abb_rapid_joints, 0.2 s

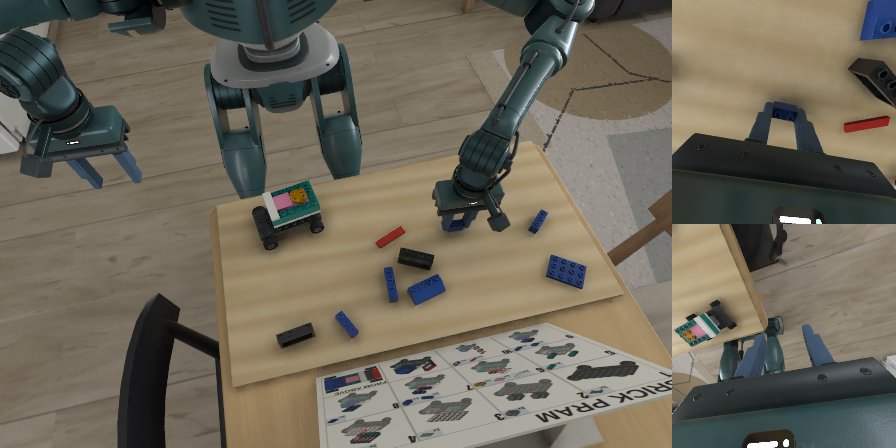R joints 97 71 -85 129 -80 98 -120, 340 -271 242, 0 0 -100, -2 -100 0, 50. L joints 61 61 -81 105 73 -78 42, 418 298 33, 0 0 -100, -4 -100 0, 30. Torso joints 347. Base. Camera 793 21 752, -50 5 -86, 18 98 -4
T_ROB_R: MoveAbsJ [97.4,70.6,-84.7,128.8,-80.4,98.0,-119.8], vmax, fine, tool0;
T_ROB_R: g_MoveTo 50.4;
T_ROB_L: MoveAbsJ [61.4,61.1,-81.1,105.2,72.6,-77.9,42.3], vmax, fine, tool0;
T_ROB_L: g_MoveTo 30.4;
Set_torso [346.9];
Set_base [0.0,0.0,0.0];

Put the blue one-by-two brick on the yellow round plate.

T_ROB_L: MoveAbsJ [63.2,59.5,-80.8,110.0,72.7,-81.5,40.1], vmax, fine, tool0;
T_ROB_L: g_MoveTo 19.2;
Set_base [0.2,-0.1,0.0];
